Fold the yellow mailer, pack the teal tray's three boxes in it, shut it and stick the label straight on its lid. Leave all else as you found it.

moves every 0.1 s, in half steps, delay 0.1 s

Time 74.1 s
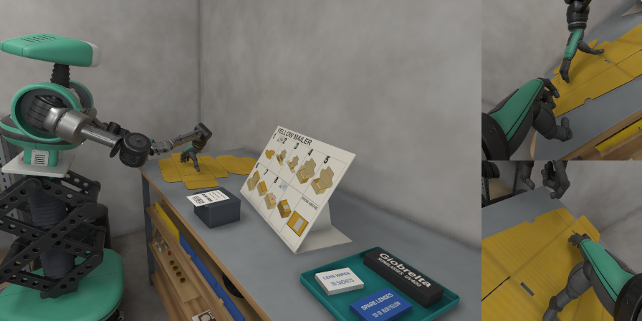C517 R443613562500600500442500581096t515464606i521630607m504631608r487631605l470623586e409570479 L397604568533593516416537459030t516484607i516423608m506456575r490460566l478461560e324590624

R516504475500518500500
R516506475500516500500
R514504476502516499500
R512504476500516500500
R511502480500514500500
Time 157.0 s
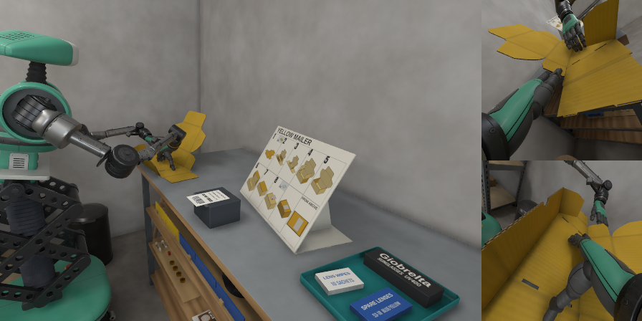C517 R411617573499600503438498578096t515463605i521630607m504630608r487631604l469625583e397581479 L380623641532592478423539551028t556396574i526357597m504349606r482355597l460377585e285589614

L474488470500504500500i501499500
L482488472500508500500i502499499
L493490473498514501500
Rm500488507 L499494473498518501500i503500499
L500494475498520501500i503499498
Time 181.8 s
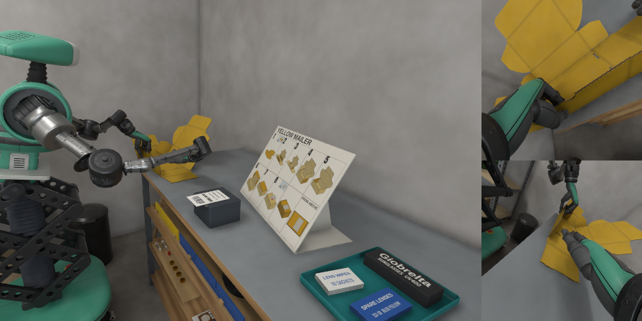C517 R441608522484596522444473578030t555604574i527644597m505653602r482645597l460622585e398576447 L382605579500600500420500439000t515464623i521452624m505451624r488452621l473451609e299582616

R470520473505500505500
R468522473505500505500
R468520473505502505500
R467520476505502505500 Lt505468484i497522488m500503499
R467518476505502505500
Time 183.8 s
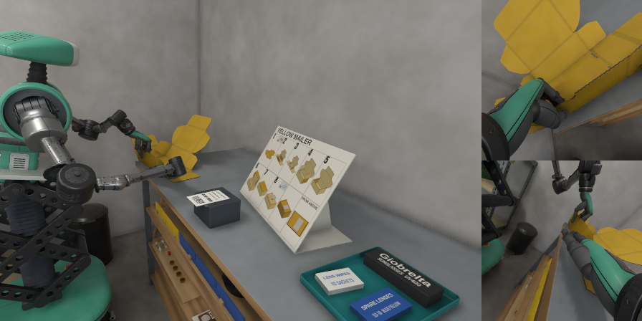C517 R417621520478592532449461576030t555604574i527644597m505653602r484645598l460622585e384583432 L383605579500600500420500439000t515464623i521452625m505451624r488452621l473451609e299582616

R517496543r497501499 Li497524486
R519496543l500501500
R523496542l502501500 Lm500502499r500501499
R520496544499498498500
R514496546499496498500r494502497 Lm499500500r500499501
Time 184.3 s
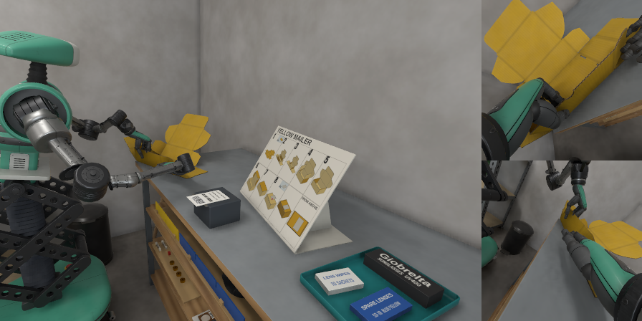C517 R423620530477592533449460576030t555604574i527644597m505653602r487643600l457623585e389586443 L382605579500600500421500439000t517464623i521451625m505452624r489456619l473451609e299582616

R504494547499494498500l504501499
R496494549499492498500 Lt502469484i498524486m500505496
R488496549499490498500r492506493
R481498546499486498500r491508491l509503499 Lt502466483i498521490r500501500
R475500540499480496500r490509490l512503499
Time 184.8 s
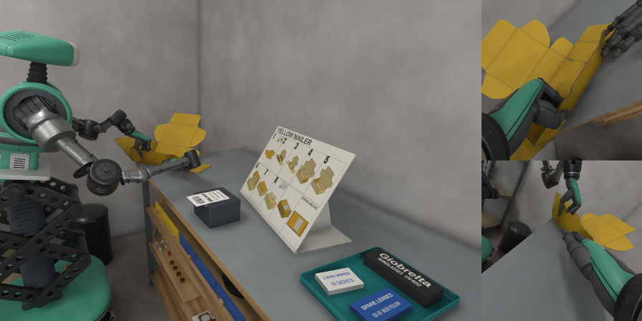C517 R426619541476592532448460575030t555604574i527644597m505653602r488639603l452621586e393586454 L382605580500600501421500438000t518465623i520450625m504456622r489456620l473451609e298582616

R471500532500476494500m499501499r489510489l515504499 L506506490
R468502527500472494500r489511488l518504499 L508504490
R465502524500470492500r488511487l521504500
R468500521500472492500r487512484l523504499
R469502516498474492500l525503500
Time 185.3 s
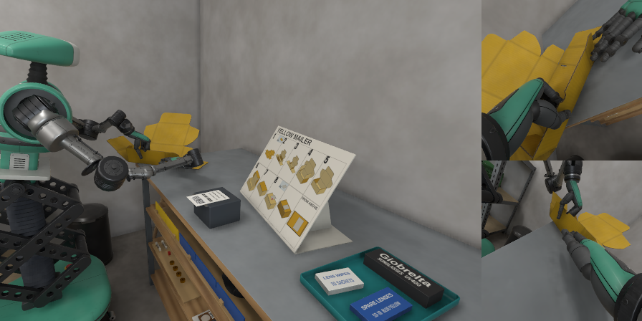C517 R424619547471591530442458569030t555604574i527644597m504654602r485640603l445620584e395586462 L381605580499600501421500438000t520467624i520452625m504458620r488457620l473451609e298582616

R468504512498474492500r489512483l529505499
R470504510497474490500r491513482l533504500
Rr493512484l538506499
Rr494511485l540506500 L514502490
Rr494511484l542508499
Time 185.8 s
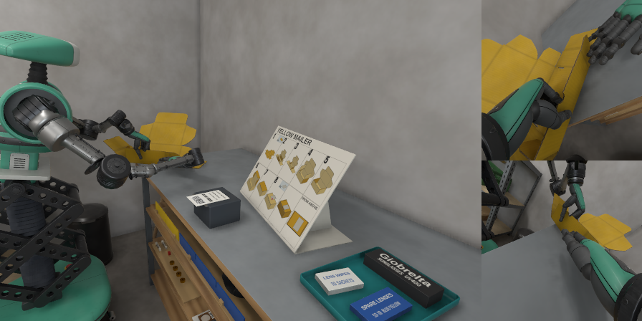C517 R423619549469591529438458566030t555604574i527644597m504654602r479643599l434615584e395585465 L381606580499600501421499439000t521467624i520453624m504458620r488457620l473451609e298582616

Rr495509486l543509499
Rr496508487l543511496
Rr497506491l543513495
Rl543514493
Rr498504494l544513495
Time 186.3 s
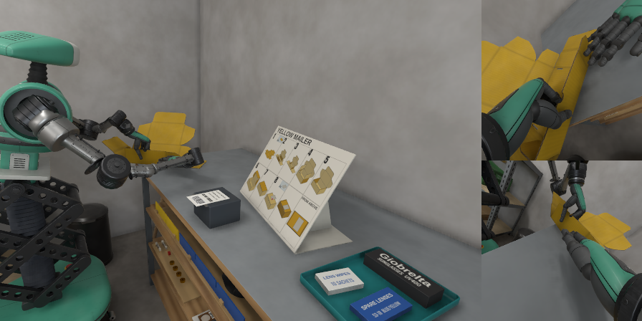C517 R422619549469591528437458566030t555604574i527644597m504654602r479649591l432613584e395585465 L381606580499600500421499439000t521467624i520454624m504458620r488457620l473451609e298582616

Rr498502496l544513495
Rr498501498l544514494
Rr498500499l544514493
Rr498500501l543514492 L513502493
Rr498499502l546513493
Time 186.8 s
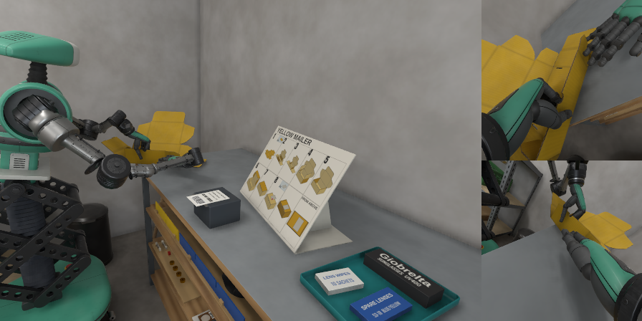C517 R422619549469591528437458566030t555604574i527644597m504654602r481651589l431615581e395585465 L381606580499600500421499439000t522468624i520454624m504458620r488457620l473451609e298582616

R483502505r498498503l544514492
R488502501r497500500l547513493e508488506
R496502499r497499501l545514491
R505502497l544513494
R511502495r495497504l545512494 L509504496
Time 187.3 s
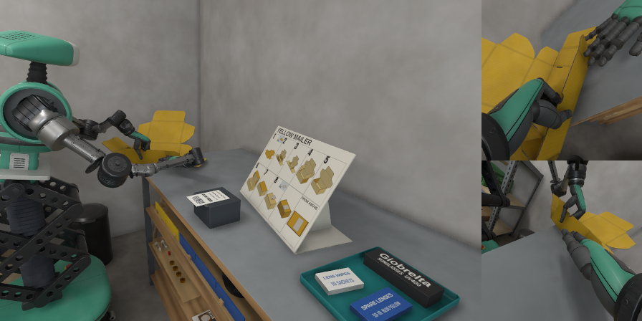C517 R423619548468591528437458565030t555604574i527644597m504654602r484651589l431618577e396584465 L381606580499600500421499439000t522467624i520454624m504458620r488457620l473451609e298582616

R513502493r494497504l543509495
R511502493500488492500r493496504l538507495
R507502496r492495506l533505494
R502500499r492496504l527505492
Rr491497503l523504491
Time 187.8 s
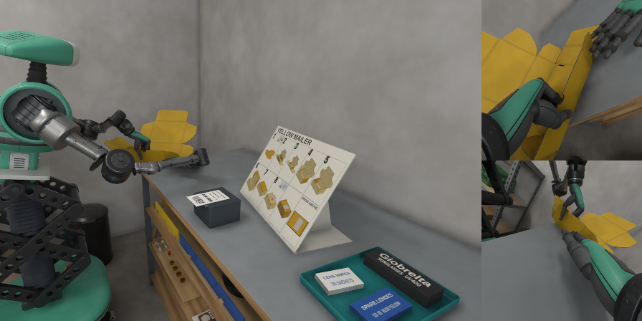C517 R428620546468591527435458564030t555604574i527644597m504654602r485646595l451626579e398581468 L381606579499600500421499439000t522467624i521454624m504458620r488457620l473451609e298582616

R489502505r490498501l520503491
Rl518503491
Rr489499501l516502492 L508504498
Rr489499500l516502492
Rl514501493
